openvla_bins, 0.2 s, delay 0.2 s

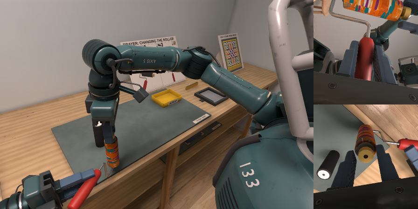R -125 79 465, -6 84 54, 8 54 -84, 32. L -164 183 428, 85 -25 46, 4 -84 -54, 24. Base. Camera 1301, 7 -84 -54

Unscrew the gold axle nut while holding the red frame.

128 128 128 125 165 152 77 128 128 128 128 128 128 20 128 128 128
